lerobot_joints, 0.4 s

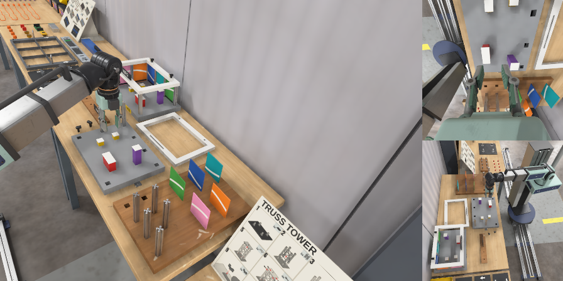R joints 80 104 106 101 0 -104 -69, 159 -639 181, 1 0 -100, -20 -98 0, 36. Torso joints 604. Base. Camera -575 -186 805, 44 -66 -61, -75 -64 15
{"j1.pos": 80.5, "j2.pos": 103.9, "j3.pos": 106.2, "j4.pos": 100.9, "j5.pos": 0.3, "j6.pos": -103.8, "j7.pos": -68.9, "grip.pos": 38, "t1.pos": 603.6, "forward.pos": 0.0, "left.pos": 0.0, "turn_left.pos": 0.0}

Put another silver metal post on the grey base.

{"j1.pos": 90.1, "j2.pos": 105.5, "j3.pos": 81.7, "j4.pos": 76.6, "j5.pos": 0.0, "j6.pos": -105.5, "j7.pos": -78.6, "grip.pos": 38, "t1.pos": 603.6, "forward.pos": 0.0, "left.pos": 0.0, "turn_left.pos": 0.0}
